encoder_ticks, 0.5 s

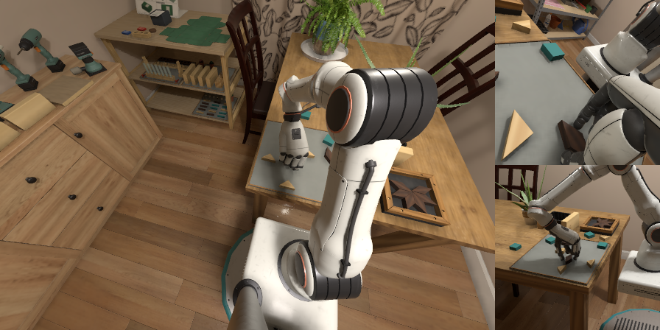R joints -18 25 102 -38 109 141, 458 94 31, 0 0 -100, -92 -39 0, 23, tips 22 36 177, 22 99 178, 9 61 105, -14 57 94, -31 55 84. Torso joints 377. Base. Camera 7 176 668, 50 14 -85, 27 -96 0
1844,2338,3206,1613,3289,3652,23,22,36,177,22,99,178,9,61,105,-14,57,94,-31,55,84,377,0,0,2048

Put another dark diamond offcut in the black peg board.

1844,2338,3204,1613,3289,3651,15,22,42,177,22,94,178,9,61,105,-14,57,94,-30,55,85,377,0,0,2048
